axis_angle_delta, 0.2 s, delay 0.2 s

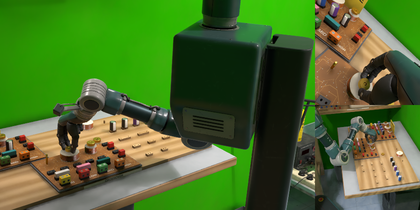R 523 -199 58, 0 1 -100, 89 -46 0, 18, tips 15 29 124, 24 62 125, 6 61 125, -10 42 56, -22 41 51. Base. Camera -150 931 705, 31 -88 -36, -94 -35 4

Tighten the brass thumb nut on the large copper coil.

position: 0.0 0.1 0.1; rotation: -0.01 0.01 -1.00 35.0; gripper: 0.3; thumb: 0.2 1.6 -0.5; index: -0.2 -0.8 -0.3; middle: 0.0 -1.0 -0.5; ring: -0.1 0.1 -0.1; little: 0.0 0.1 0.0
base: 0.0 0.0 0.0
